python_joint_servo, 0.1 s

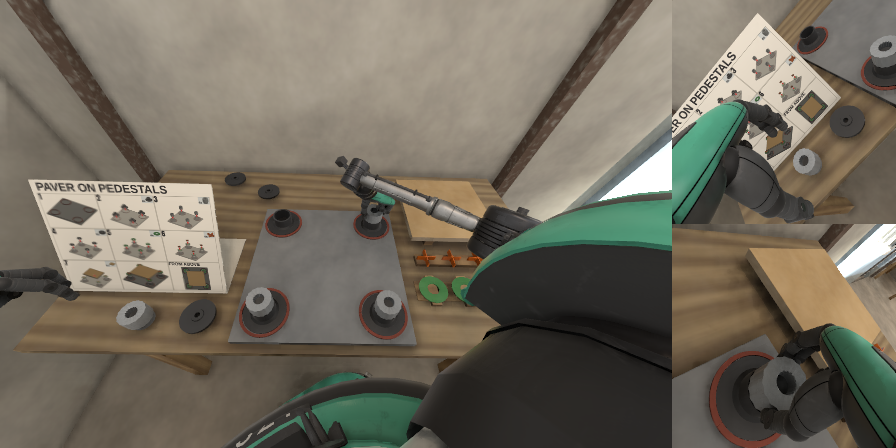R joints 39 47 -45 86 22 -102 112, 491 -405 64, 1 0 -100, 1 -100 0, 50, tips 16 14 124, 24 78 125, 7 79 125, -10 43 56, -22 41 51. L joints 94 94 -95 123 100 -51 -20, 399 299 232, 0 0 -100, -71 70 -1, 84, tips 15 2 124, 23 -96 126, 6 -96 125, -10 -40 66, -21 -39 59. Torso joints 309. Base. Head -28 45. Camera 97 -37 585, 58 -33 -74, -47 -88 3
right.servo_j([0.679, 0.814, -0.778, 1.499, 0.383, -1.788, 1.958])
right.gripper.move(0.050)
right.move_thumb(0.016, 0.014, 0.124)
right.move_index(0.024, 0.078, 0.125)
right.move_middle(0.007, 0.079, 0.125)
right.move_ring(-0.010, 0.043, 0.056)
right.move_little(-0.022, 0.041, 0.051)
left.servo_j([1.643, 1.647, -1.663, 2.148, 1.740, -0.883, -0.358])
left.gripper.move(0.084)
left.move_thumb(0.015, 0.002, 0.124)
left.move_index(0.023, -0.096, 0.126)
left.move_middle(0.006, -0.096, 0.125)
left.move_ring(-0.010, -0.040, 0.066)
left.move_little(-0.021, -0.039, 0.059)
torso.move(0.309)
base.move(0.000, 0.000, 0.000)
head.move(-0.487, 0.785)

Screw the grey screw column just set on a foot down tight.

right.servo_j([0.686, 0.777, -0.774, 1.446, 0.378, -1.810, 1.999])
right.gripper.move(0.035)
right.move_thumb(0.022, 0.048, 0.116)
right.move_index(0.022, 0.060, 0.122)
right.move_middle(0.006, 0.062, 0.121)
right.move_little(-0.021, 0.041, 0.052)
left.servo_j([1.644, 1.641, -1.662, 2.146, 1.738, -0.884, -0.353])
left.move_thumb(0.015, 0.003, 0.124)
left.move_middle(0.006, -0.097, 0.125)
